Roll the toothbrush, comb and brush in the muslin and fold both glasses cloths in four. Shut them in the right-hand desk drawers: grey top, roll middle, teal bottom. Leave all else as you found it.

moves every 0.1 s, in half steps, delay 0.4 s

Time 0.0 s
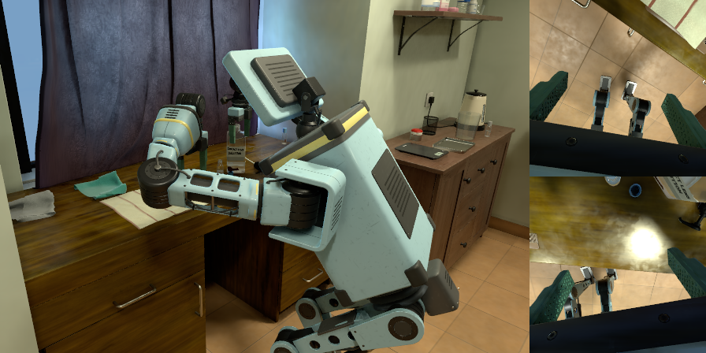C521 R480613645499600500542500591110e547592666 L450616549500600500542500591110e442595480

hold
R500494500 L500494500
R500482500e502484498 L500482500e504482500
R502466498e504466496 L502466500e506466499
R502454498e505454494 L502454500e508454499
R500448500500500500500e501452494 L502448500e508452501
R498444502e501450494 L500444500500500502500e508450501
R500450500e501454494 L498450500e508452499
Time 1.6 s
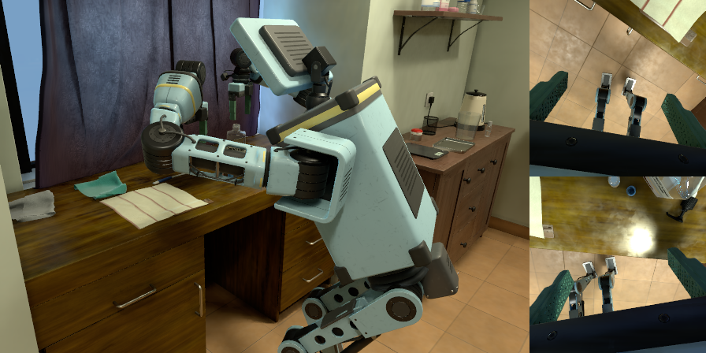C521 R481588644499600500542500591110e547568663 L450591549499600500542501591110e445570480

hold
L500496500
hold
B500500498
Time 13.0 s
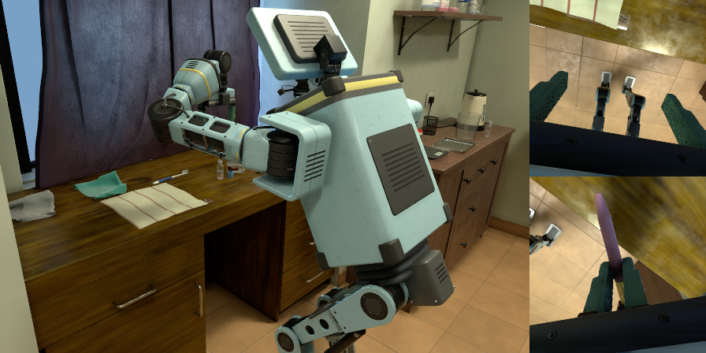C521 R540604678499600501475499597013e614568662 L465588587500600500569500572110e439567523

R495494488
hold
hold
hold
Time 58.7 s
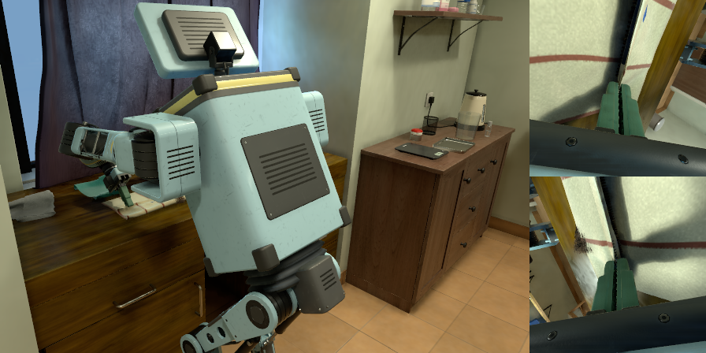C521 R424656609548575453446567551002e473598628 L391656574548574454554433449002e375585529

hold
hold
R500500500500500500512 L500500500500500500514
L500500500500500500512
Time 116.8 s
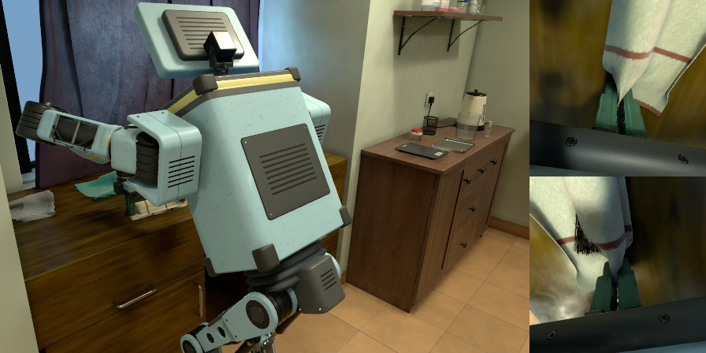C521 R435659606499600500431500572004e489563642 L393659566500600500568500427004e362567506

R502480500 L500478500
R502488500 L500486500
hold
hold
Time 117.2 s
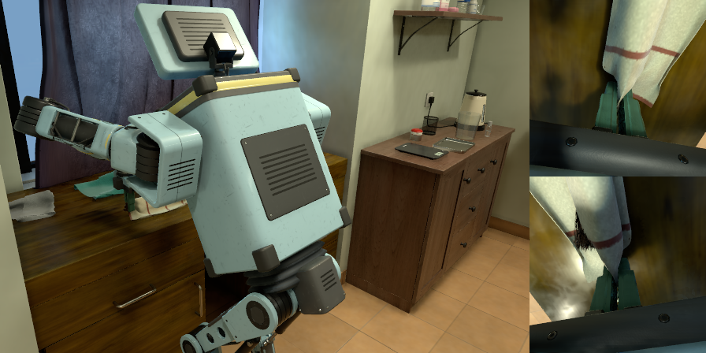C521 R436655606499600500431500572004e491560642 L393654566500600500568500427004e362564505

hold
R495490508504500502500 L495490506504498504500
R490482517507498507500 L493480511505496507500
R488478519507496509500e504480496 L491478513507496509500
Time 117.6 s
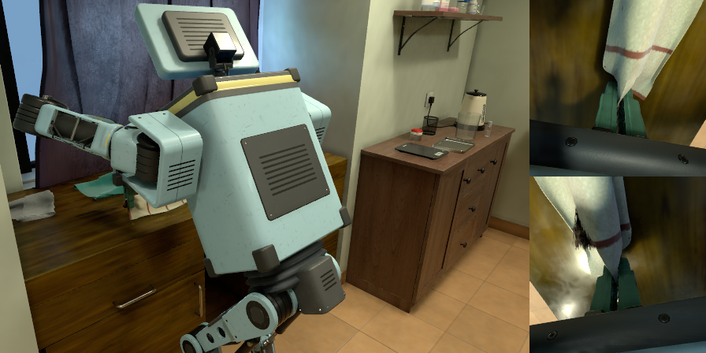C521 R436653606500600500431500572004e491560643 L393653566500600500568500427004e362563504

R486480519507496507500 L489480515509496509500
R484478519509496507500 L489480515509496509500
R486478517509496509500 L489480515507494509500
R486478517509496509500 L489478515507494509500
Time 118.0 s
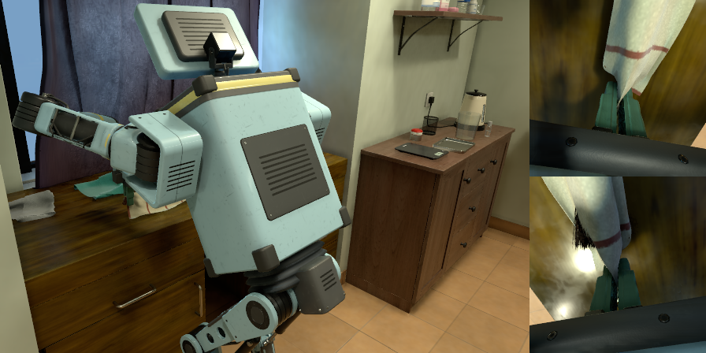C521 R434650609495600504430493571004e492557643 L392649568495600505570507428004e363560504

R486482519509498509500 L489480513509496509500
R489496513511498511500 L493496507511498511500
R495512506515498515500 L496512504515500515500
R498520502517500518500 L498520502517500518500e501502506
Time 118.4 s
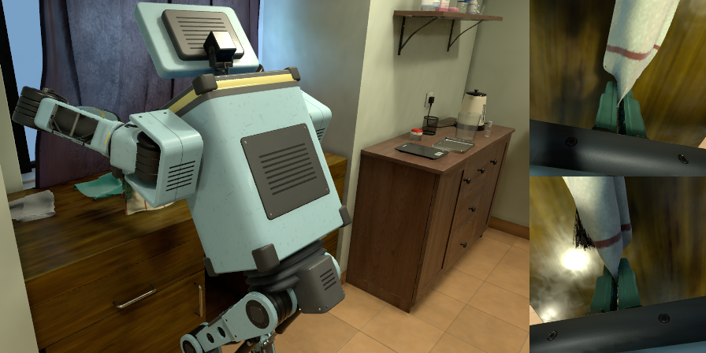C521 R431646612490599510428486568004e494554642 L390645571489599510571514432004e363557504

R500518500515500517500 L498518500515500515500e503502508
R508512495509500511500e496498498 L507514493509500509500
R515508487e494496495 L516508483
R518504483e496500498 L518506479
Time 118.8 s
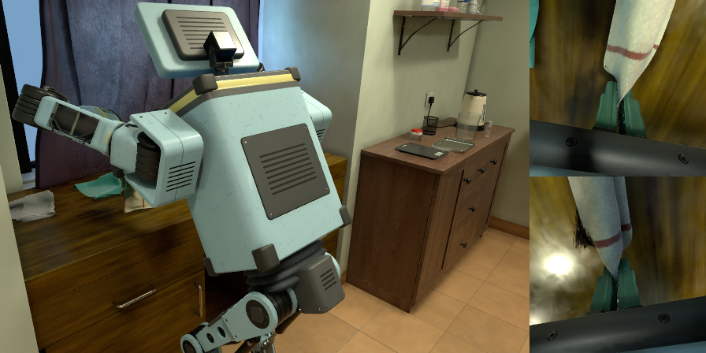C521 R429647614478595521431470565004e493553642 L389647572478595521569530435004e364557504

R522504482 L518506479
R522504482 L522506480
R520506482 L522504482
R520506480 L522504482
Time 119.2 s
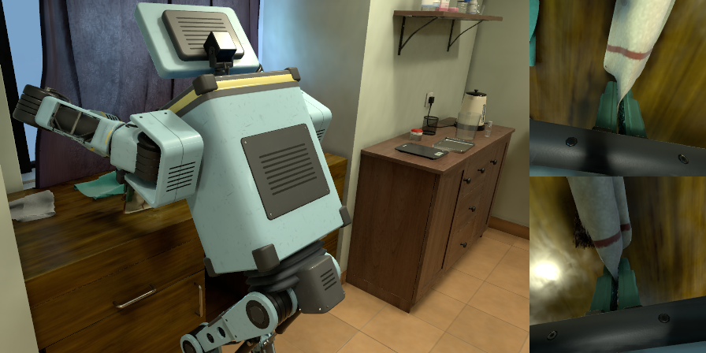C521 R432649612475594523432466564004e492553641 L391648570475594524568534435004e364557504

R520506482 L520504484
R511502489 L511502489
hold
R500500500
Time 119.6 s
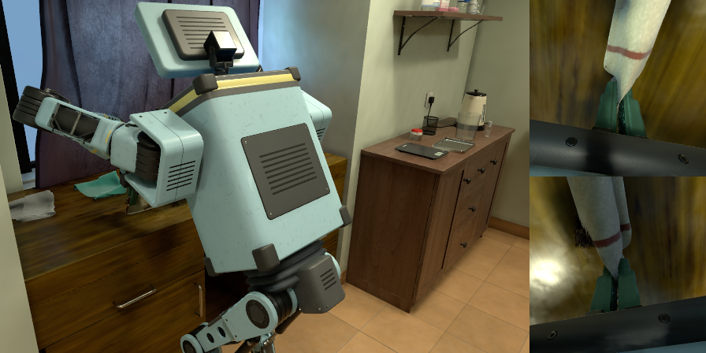C521 R437650607475594523432466564004e492554642 L396650565476594523568534435004e363558505

hold
hold
L500500500
hold
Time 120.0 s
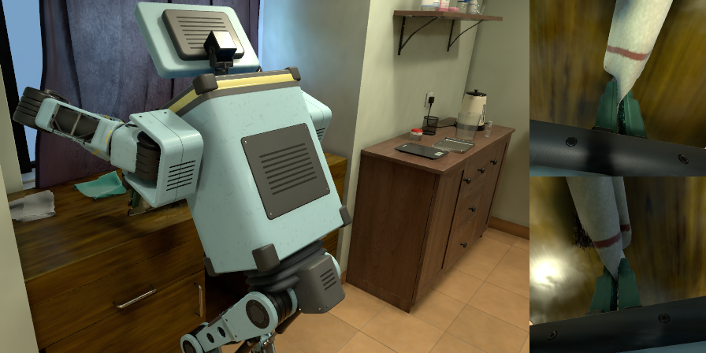C521 R437650606475594523431466564004e492555642 L397650564476594523568534435004e363559505

R504502496500500498500 L504502496
R511508491498500496500 L511506493498500498500
R515512487496500496500 L515510489494500495500
R517512487494500495500 L517512487494500495500
R517510489494500495500 L515512485494500495500
R517510489494500495500 L515512485494500495500
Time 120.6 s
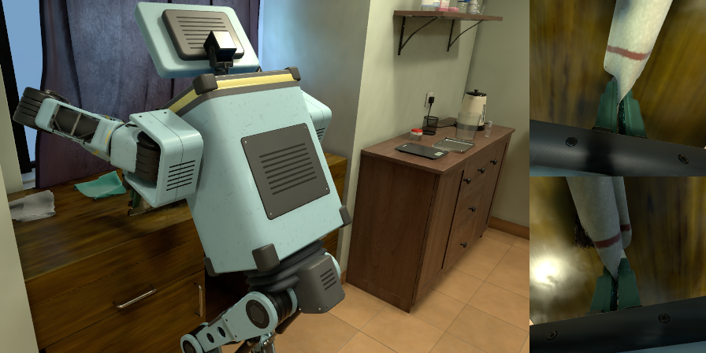C521 R438651605476594523431467565004e492555642 L398651563476594523569533435004e363559505

R519510488497500494500 L515510485497500494500
R517510485497500494500 L515510485497500494500
R524508498494500495500 L524508498494500495500e508504521
R536504521494500495500e556524529 L538506521494500495500e518502546
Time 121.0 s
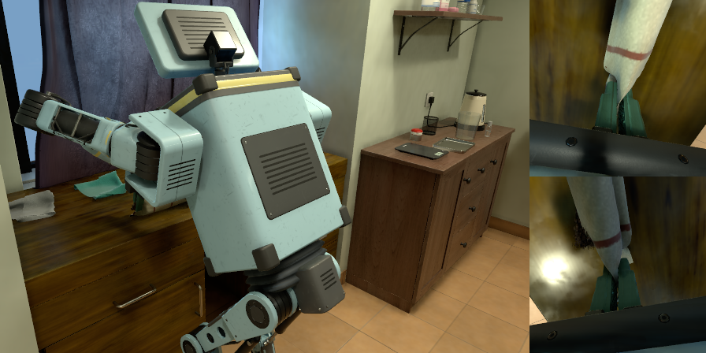C521 R443654602480596518430473566004e492557643 L402653560480596518570527434004e363561506

R549500540496500496500e585536540 L549502538496500496500e525506558
R550500545496500496500e589532534 L550502545496500496500e529508561
R548504542496500496500e592534526 L551506541496500496500e531510561
R548500542496500496500e587522518 L549502540496500496500
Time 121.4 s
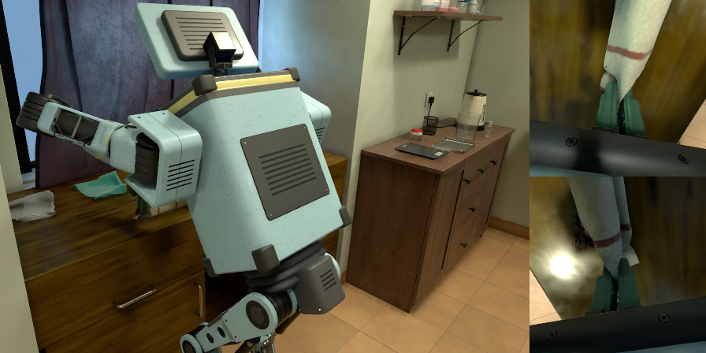C521 R449655604484598515429478567004e497560645 L408655562484597515571522433004e365562510

R550500543496500496500e587520512 L551500539496500496500
R551500541498500496500e586520508 L551502541496500496500
R551504541498500496500e586520504 L551502541496500496500
R550502543496500496500e591520498 L548502542496500496500
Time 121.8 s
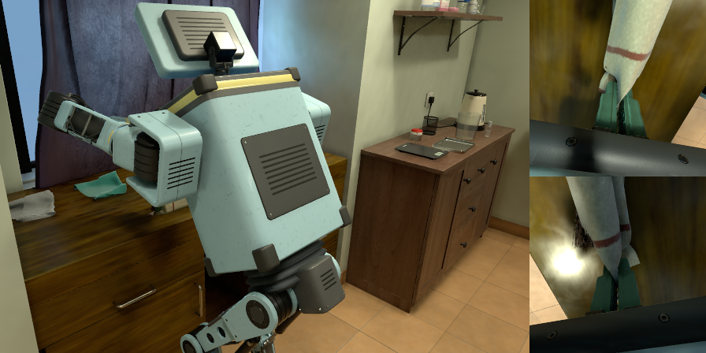C521 R458655612486598512428482567004e517566651 L418655570486598513571519432004e371564523

R550502543496502496500e585522491 L548502542496500496500
R550500545496502496500 L548500542496500496500
R548500544496500496500 L548498542496500496500
R549504540497500494500e570518482 L551502541496500496500
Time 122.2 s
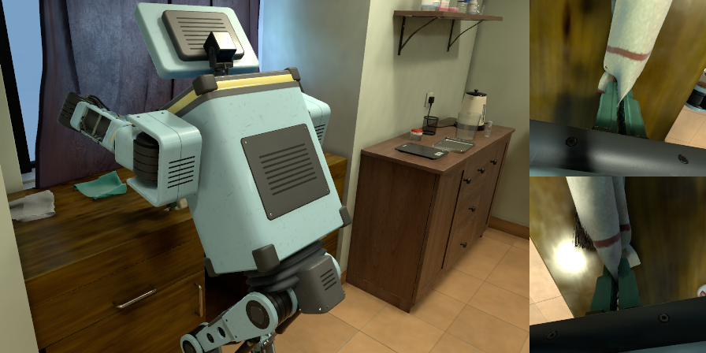C521 R471656622489599509428486568004e536571652 L430656580490599509572514432004e379567533

R549502540497500494500 L550502543496500496500
R548500542496500496500 L548504542496500496500
R541500534495500493500 L541504534495500493500
R528506519491500489500 L529506517491500489500
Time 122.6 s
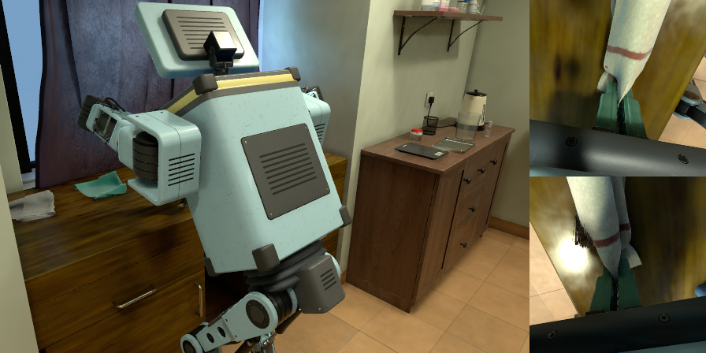C521 R480656630492599507428490568004e552574649 L439656588493600507572510432004e387570542

R517510508489500487500 L518508506489500487500
R514510505487500485500 L514510503489500487500
R516510503487500485500 L514510503487500487500
R516510503487500487500 L518510504487500485500
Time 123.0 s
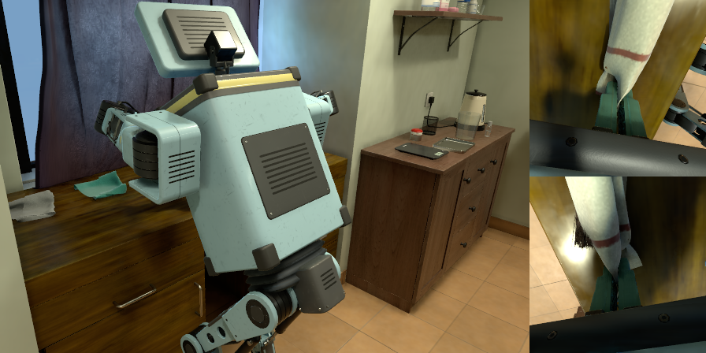C521 R489657637499600501427499568004e561576645 L449657595499600501573501431004e394575547

R512508501491500489500 L514508503491500489500
R506504501 L506504501494500495500
hold
hold
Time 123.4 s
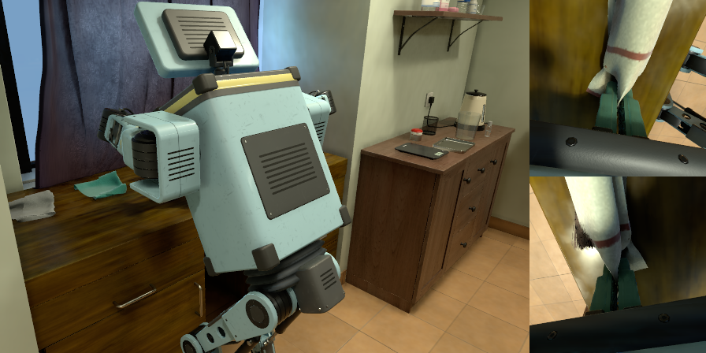C521 R492659638508599493427511568004e559576646 L452659596508599493572489432004e395580548

hold
R500498500502500504526 L500498498504500502525
R500496500503500506500 L500496498506500505500
L500496498504500504500
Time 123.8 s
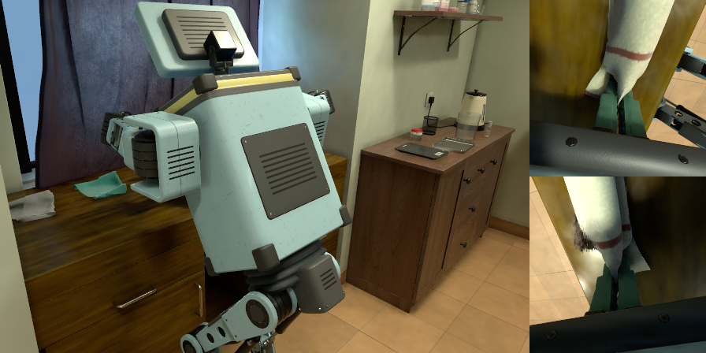C521 R492659638510599491428514568004e558576647 L452659596510599490572486432004e396582548

hold
hold
hold
hold
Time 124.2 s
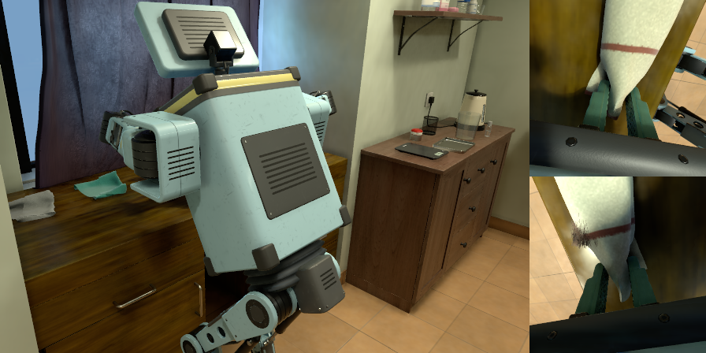C521 R493659638508599492427511568030e560576646 L453659595508599493572489432029e396580548

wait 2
R500484500504500502530 L500486502502500502540e502480502
R500470500506500505500 L500472502505500507540
R500464500507500507500 L500466500507500509540
R500464500507500507500 L500466498507500507540
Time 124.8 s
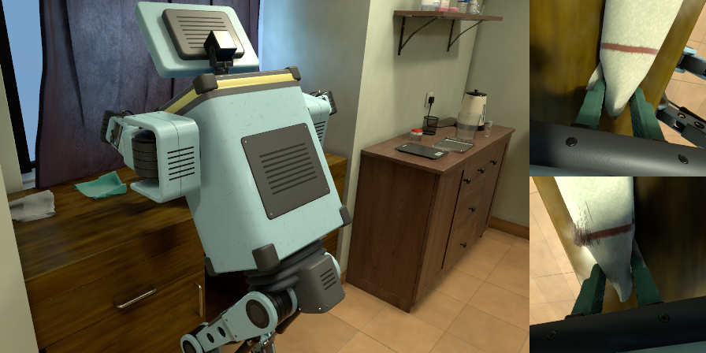C521 R492659638508599492427511568030e560576646 L452659595508599493572489432029e396580548

R500466502505500507500 L500464500505500507500
R498466502505502507500 L496464500505496507500
R487468491504506504500 L474464500504484504500
R474472480502508502500 L448466499504472502500
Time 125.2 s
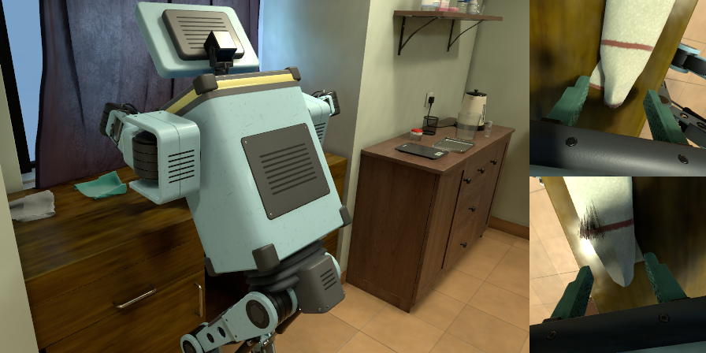C521 R492651638503600498427503568060e564575644 L452651595502600498573497431085e396574548

R464472477500510500500e464480519 L436470498504466500500
R466472477500512500500e460478519 L434474496502466500500
R468470477500512500500e463480513 L436474496502466502500
R468472477498512500500e461480513 L436472498502466502500
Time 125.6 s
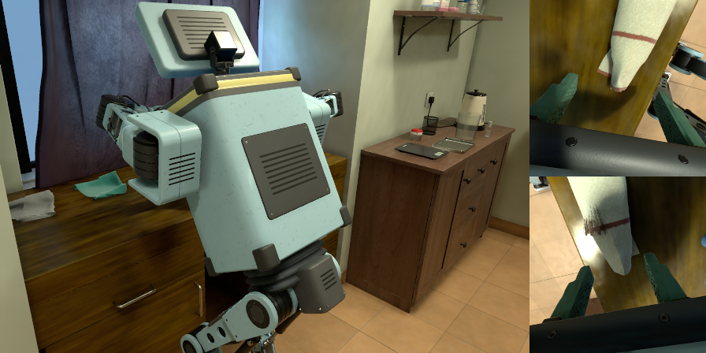C521 R490645636500600500430500571060e564574644 L447645596499600501580501440089e392568545

R466470477500512500500 L436470498502464502500e473472467
R466470479500512500500 L436470496502464500500
R468470477500510500500 L438468495504466500500
R468470477500512500500 L438468493504466502500
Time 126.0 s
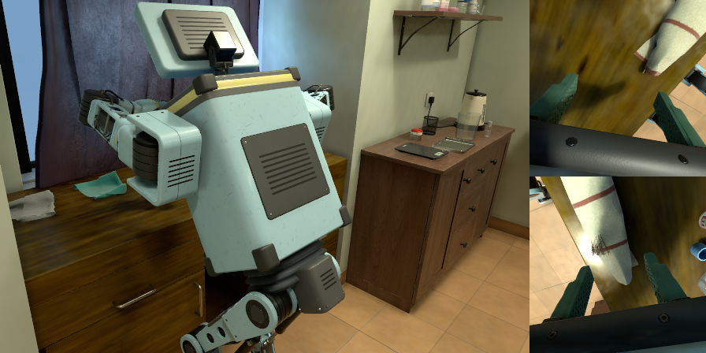C521 R482639631500600500436500577060e556569647 L433639595498600503592503462089e384564538

R468468477500512500500 L438468495502466502500
R466470479500512500500 L438470497502466502500
R459478482500516504500 L436480500504464500500
R453486486501520506500 L435490504504464500500e482492472
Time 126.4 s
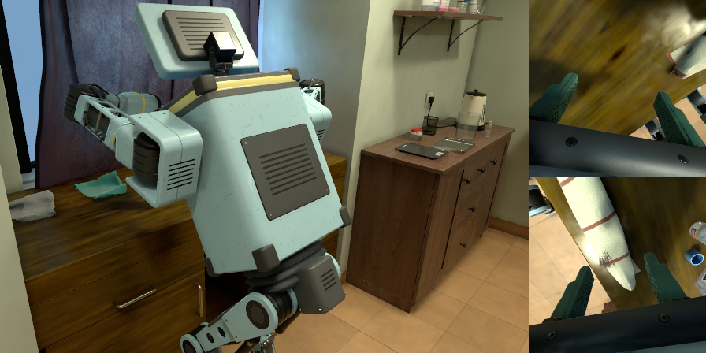C521 R475632626500600501443499582060e547565649 L420632594496600504599504488089e378558530

R449490487503522506500 L433498506504466500500e486496479
R449490489503524506500 L433498508504466500500e488498481
R449490489503524508500 L433500506504466500500
R449488487503522508500 L437498508506466501500
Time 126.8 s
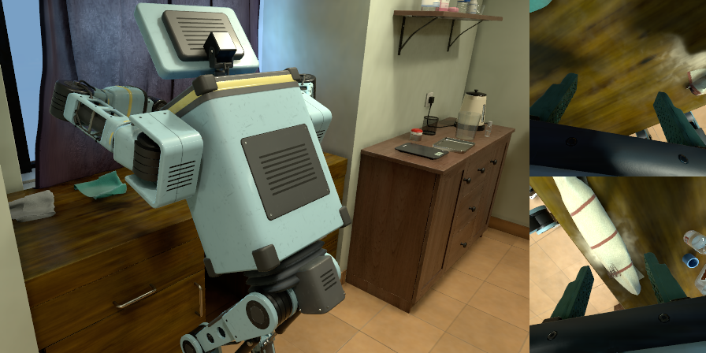C521 R467627622498600501454498589060e538561650 L406627594495600505599505514089e374556524

R449486487505522508500 L437496508506466501500
R449488489505524507500 L437496506504466500500
R449488491503524506500 L435496506504464500500
R451490490503522508500 L435496506504464500500
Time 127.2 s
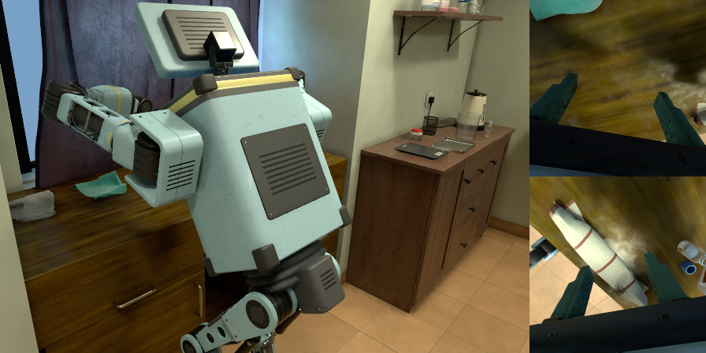C521 R456625620493600505470493595060e527558650 L392627596493599507592504539089e371557520

R451490490503522508500 L437496508506466501500e497500494
R455492490503522506500e455484488 L443496507506468501500e498498496
R470496495502514504500 L465496505504480500500
R490498499 L488500501
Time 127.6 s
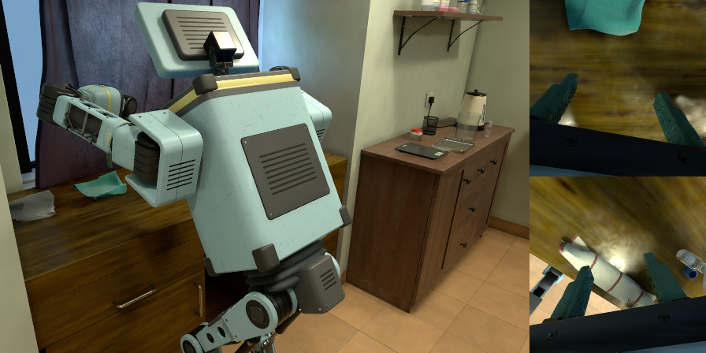C521 R443622617489599510489489599060e517555649 L376626597491599508577502564089e369558518

L500500500500500500500
hold
L498504502500502500496
L491520507496512498500
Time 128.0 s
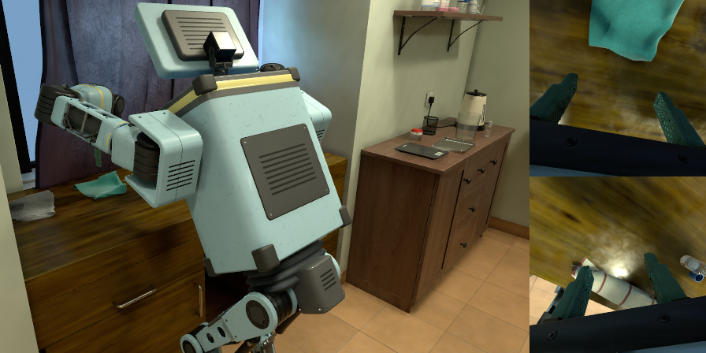C521 R438621616488598512498488599060e511553648 L370626598490599509568500573089e369558517

L485536511492524495496
L479546514492530495500
L479548514492532495496
L479546514492530495500
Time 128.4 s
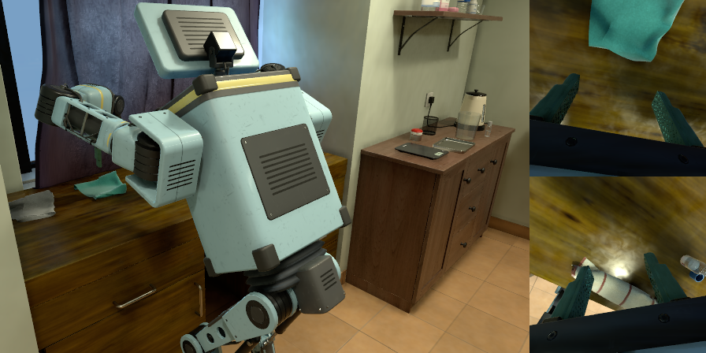C521 R438621616487598512498488599060e511553648 L369627599491599509571500571085e369560518

L480544516492530495496
L478546516492530495500
L479548514494528495496
L485550509496518498500e520532526
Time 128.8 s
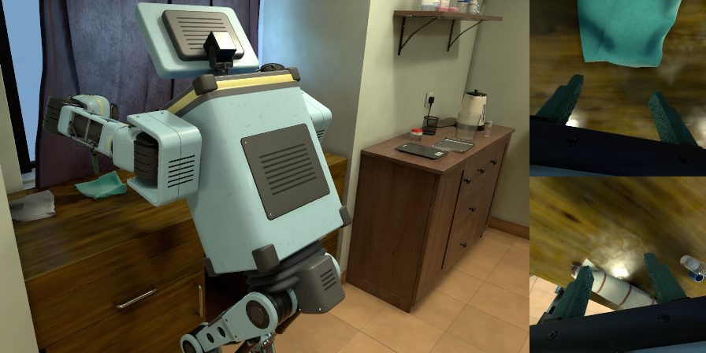C521 R438621616487598512498488599060e511553648 L364638602497600503586501550073e371568524

L492550503498506500496e515526517
L496550504
L498550504500500500496
L498536502
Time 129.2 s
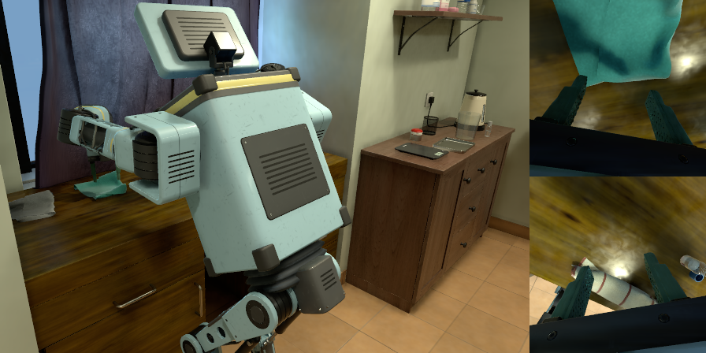C521 R438621616487598512498488599060e511553648 L361647604500600500593500536069e376577530

L500520500502500500496
L500514500
L500514500500500502496
hold
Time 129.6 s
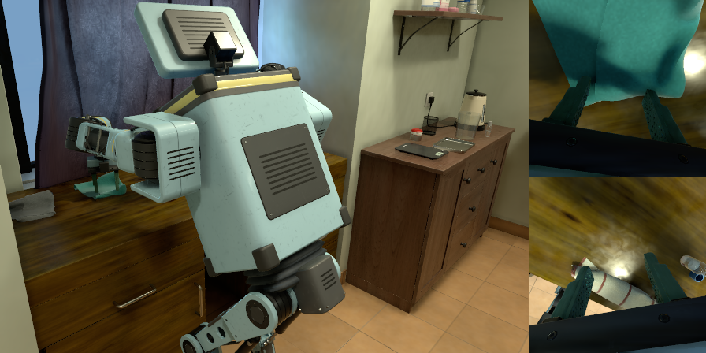C521 R438621616487598512498488599060e511553648 L360657605500600499594500535061e378583533

L500502500500500500496
hold
L498502500500500500496
hold
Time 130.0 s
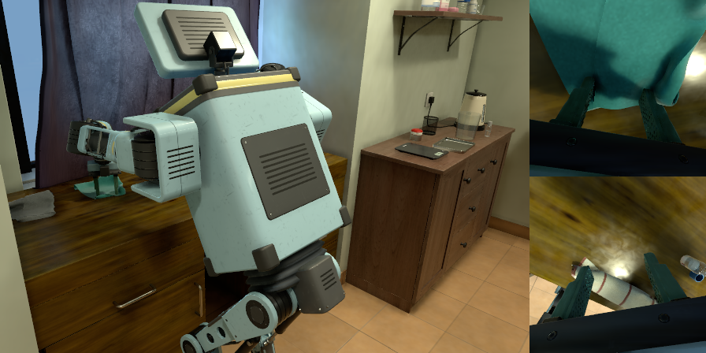C521 R438621616487598512498488599060e511553648 L360660605500600500594501535053e378584533

L500502500500500500496
hold
L500502500500500500494
hold
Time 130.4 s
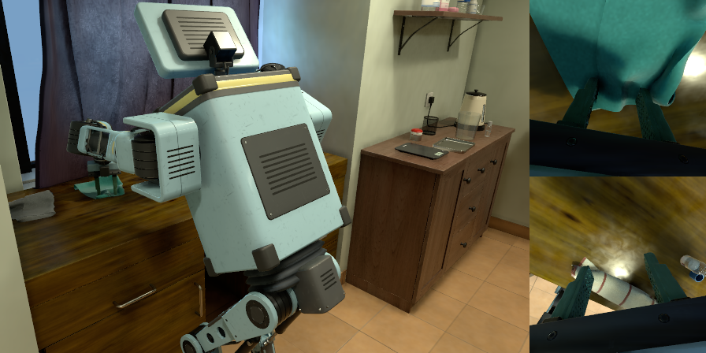C521 R438621616487598512498488599060e511553648 L360660605500600500594500535045e378584533

L500502500500500500494
hold
L500502500500500500494
hold
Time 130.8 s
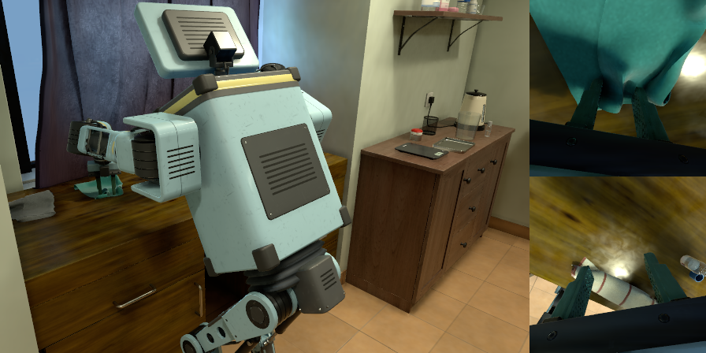C521 R438621616487598512498488599060e511553648 L360660605500600500594500535035e378584533

L500502498500500500494
hold
L498502500500500500494
hold
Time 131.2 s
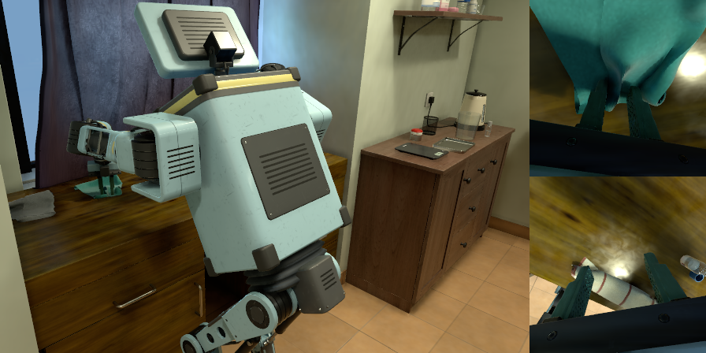C521 R438621616487598512498488599060e511553648 L360660605500600500594500535024e378584533

L500502500498500500496
hold
L500502500500500500497
hold
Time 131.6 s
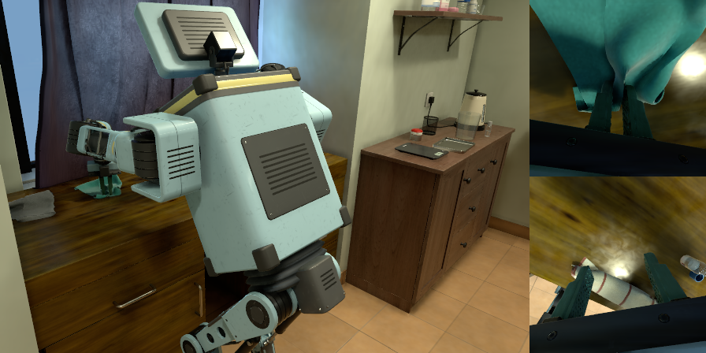C521 R438621616487598512498488599060e511553648 L360659605500600500594500535008e378584532

hold
hold
L500502500500500500497
hold
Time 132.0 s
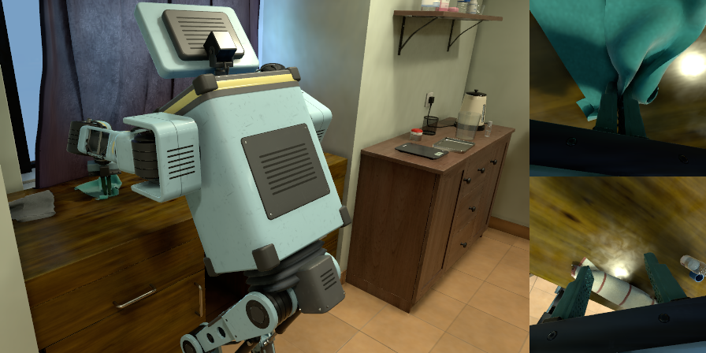C521 R438621616487598512498488599060e511553648 L360659605500600500594500535004e378584533

hold
L502490500500500500504
L504480498
L504472498
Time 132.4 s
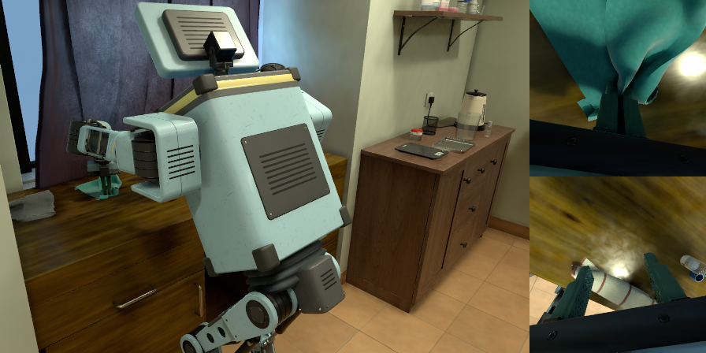C521 R438621616487598512498488599060e511553648 L360659605500600500594500535003e378584533

L506470499
L504470500
L504472500
L502482500
hold
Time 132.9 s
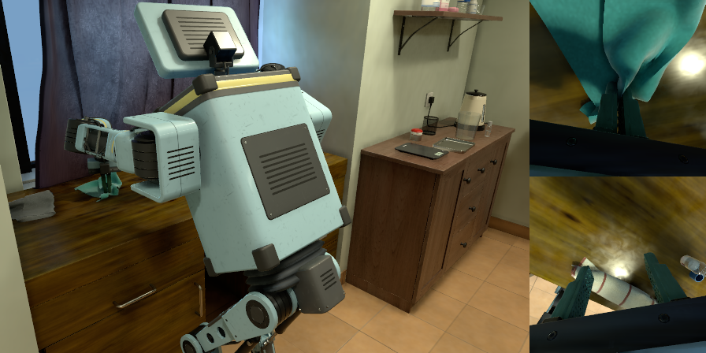C521 R438621616487598512498488599060e511553648 L361655605500600500594500535003e376581531

hold
hold
hold
hold
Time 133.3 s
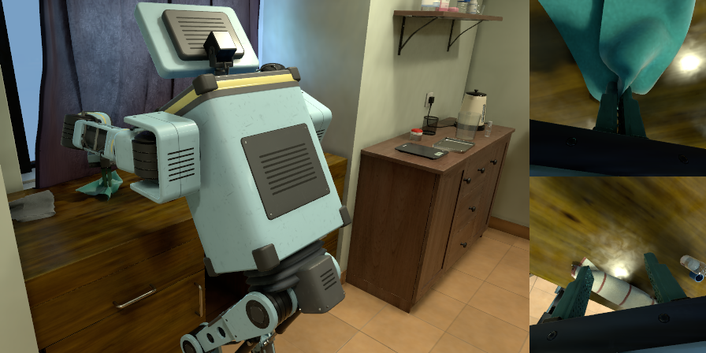C521 R438621616487598512498488599060e511553648 L361650605500600500594500535003e376579531

L511480493502498502500e489472489
L521460486504494502500e478456474
L524450480504494502500
L526454478504494500500
L524456480504494500500
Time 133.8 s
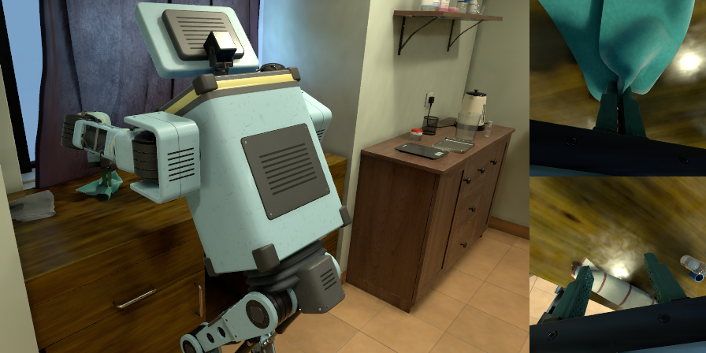C521 R438621616487598512498488599060e511553648 L362649604500600500593500536003e375577530

L524456482504494500500
L524456480504494502500
L522454480504494502500
L522454480504496500500
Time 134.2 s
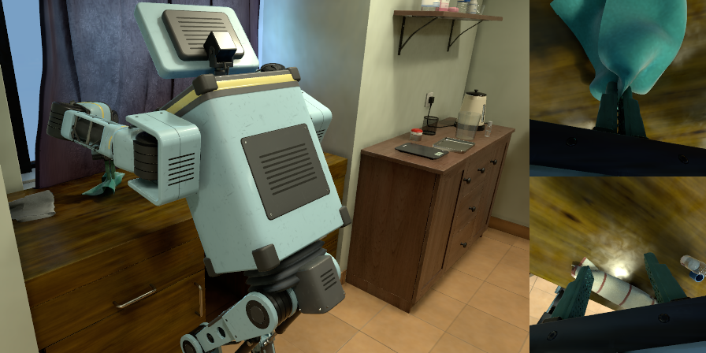C521 R438621616487598512498488599060e511553648 L368639600498600504592500540003e370568522

L522456482502496500500e496468480
L526462480502494500500e498464480
R500500500 L530470479502494502500e498472482
L532474479504496502500e496478480
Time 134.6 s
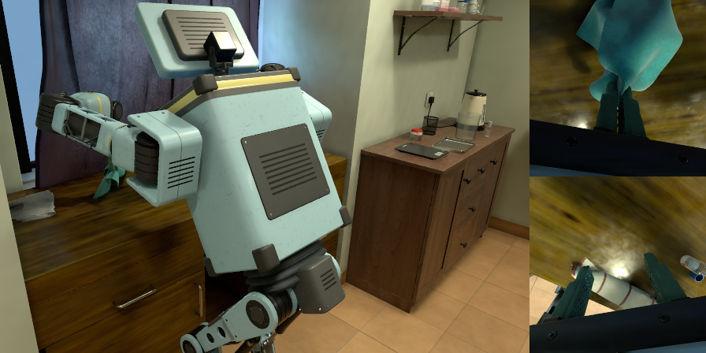C521 R438621616487598512498488599060e511553648 L373628595496600507590500544003e368562516

L534480475502496500500e496482480
L534476477502496500500
L534478477502496500500
L534476477502494500500
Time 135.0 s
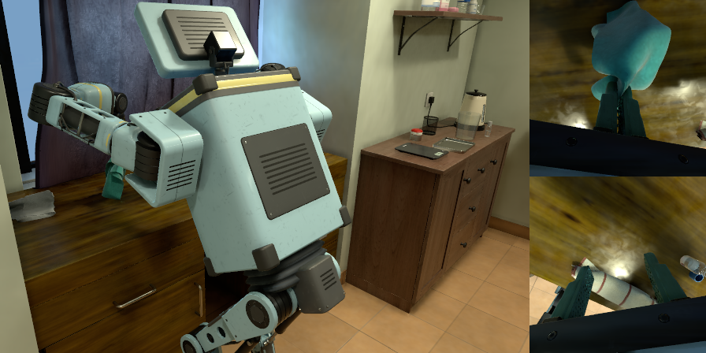C521 R438621616487598512498488599060e511553648 L380622591495599509588500547003e367556511

L536478475502494500500
L536476475502496502500
L532476477502496502500
L520486484
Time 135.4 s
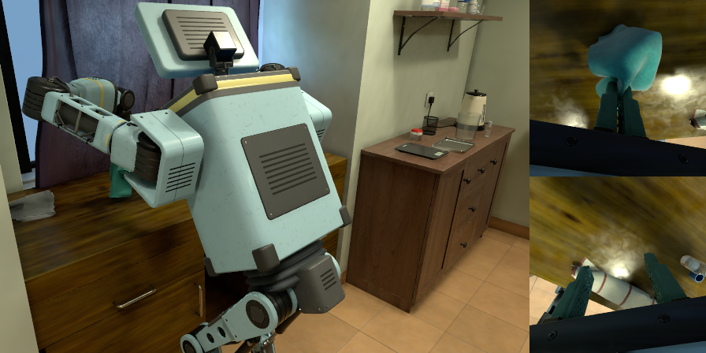C521 R438621616487598512498488599060e511553648 L387617586494599511586500551003e366552507

hold
hold
hold
hold
